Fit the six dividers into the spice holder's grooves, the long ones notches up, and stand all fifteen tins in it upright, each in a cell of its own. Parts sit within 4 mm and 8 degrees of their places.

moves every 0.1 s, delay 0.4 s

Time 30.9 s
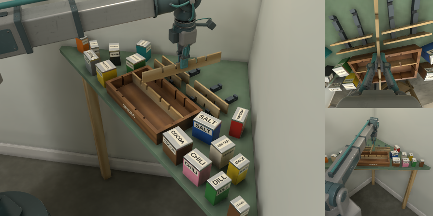C542 R515646471500600501546501411005e492591463

R484501489500475500500
R484501490500475500500
R484501490500476500500
R485500490500476500500
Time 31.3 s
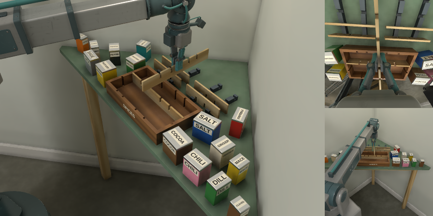C542 R510646467500600501569501427005e487591459

R485500490500476500500
R486499489500475500500
R486499489500475500500
R486499488500475500500
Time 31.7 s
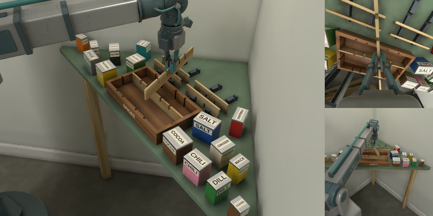C542 R504647464499600501588501452005e480592455

R486500488500476500500
R485501488500476500500
R485501489500476500500
R484500489500475500500
